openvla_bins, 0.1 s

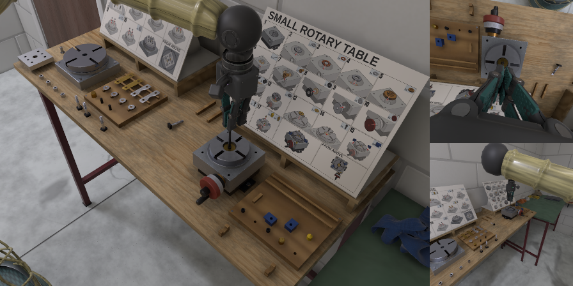R 46 -55 908, 0 70 72, -58 -58 57, 4. Base. Camera 1650, 0 -70 -71

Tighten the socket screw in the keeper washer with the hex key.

127 128 128 128 134 133 0 128 128 128
